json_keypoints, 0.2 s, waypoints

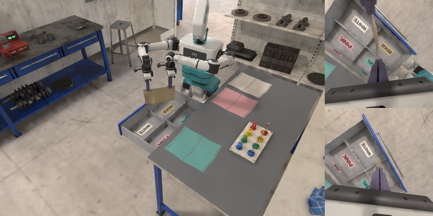R 541 -180 997, 0 -1 -100, -70 -71 1, 2. L 418 -55 998, -1 -1 -100, -71 -71 1, 2. Base. Camera 1602 698 2052, -60 -42 -67, -56 83 -2
{"right": {"points": [540.8, -178.4, 1116.9, 548.6, -171.7, 996.9, 533.2, -187.3, 997.0]}, "left": {"points": [419.2, -53.6, 1118.0, 410.7, -63.0, 998.1, 426.2, -47.5, 997.8]}, "base": [0.0, 0.0, 0.000]}

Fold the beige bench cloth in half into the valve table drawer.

{"right": {"points": [533.3, -179.2, 1113.0, 539.1, -173.7, 992.9, 526.0, -188.9, 993.2]}, "left": {"points": [400.9, -64.0, 1113.1, 393.0, -73.6, 993.3, 406.4, -58.2, 993.0]}}
